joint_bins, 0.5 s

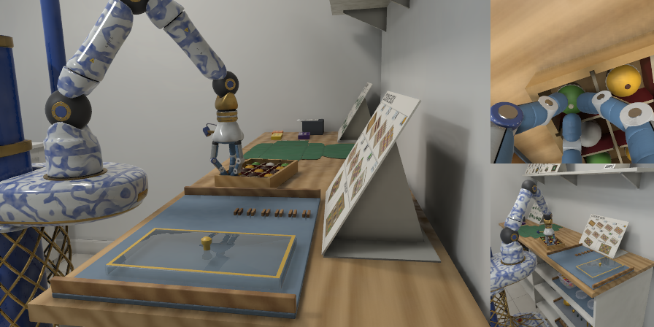R joints -13 28 15 114 -11 38 7, 437 177 43, 0 0 -100, 88 47 0, 11, tips 0 -14 147, 12 7 146, -12 7 147. Torso joints 505. Base. Camera 729 -1019 307, -20 96 -19, 98 19 -4

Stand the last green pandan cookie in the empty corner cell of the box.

126 128 128 129 128 128 130 21 128 128 127 128 128 128 128 128 128 128 128 128 128
